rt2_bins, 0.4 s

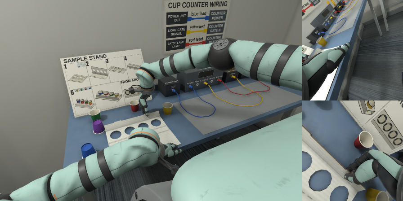R 603 4 29, -44 -1 -90, 90 1 -44, 5, tips 13 27 104, 18 45 106, 3 44 106. L 330 32 -4, -11 -5 -99, -69 72 4, 25, tips 46 -87 62, 22 -120 81, 4 -129 85. Base. Camera 53 185 444, 80 -31 -51, -38 -93 -4

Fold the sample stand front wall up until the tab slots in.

0 127 128 129 128 128 128 254 130 142 122 126 114 123 129 121 125 128 128 128 128 128 128 224 128 128 128 128 128 128 129 128 127 128 128 128
